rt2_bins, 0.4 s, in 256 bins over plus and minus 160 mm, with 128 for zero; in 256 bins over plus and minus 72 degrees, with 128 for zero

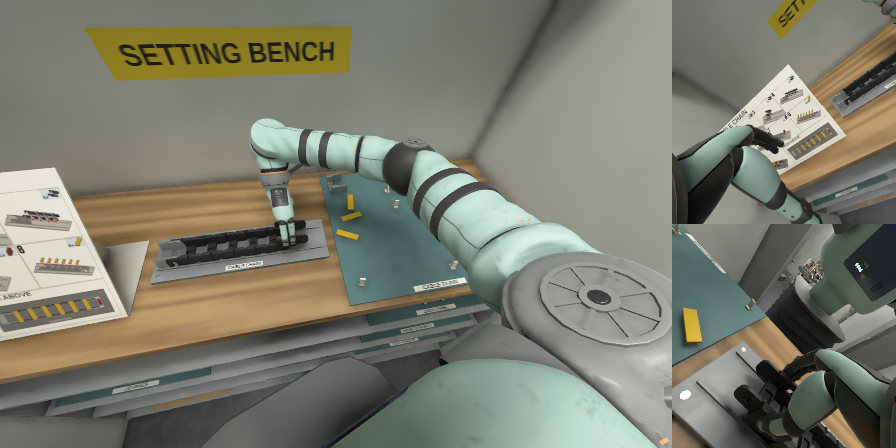R 469 -133 57, 0 -1 -100, -95 31 -1, 51, tips 13 9 105, 18 72 105, 4 72 105. L 323 341 264, -1 0 -100, -100 -1 1, 81, tips 13 10 103, 18 -89 104, 3 -90 105. Base. Head -29 47. Camera 107 -37 542, 53 -33 -78, -48 -87 4

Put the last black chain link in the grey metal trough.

0 128 129 120 128 128 128 142 128 128 128 128 128 128 128 128 128 128 128 128 128 128 128 0 128 128 128 128 128 128 128 128 128 128 128 128 128 128
